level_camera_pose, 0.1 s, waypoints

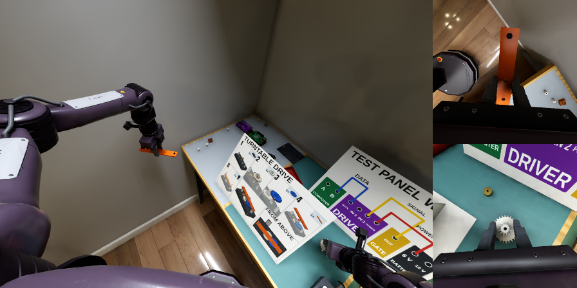R 436 739 149, 18 86 48, 94 0 -34, 31. L -262 597 491, 0 100 0, 21 0 98, 25. Base. Camera 781, 0 75 67, 100 0 0
R609685287518586548594500466031 L434649373500600500521500598025 B500500500

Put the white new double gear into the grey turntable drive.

R609685287518585549594500466031 L434649373500600500521500598000 B500500501
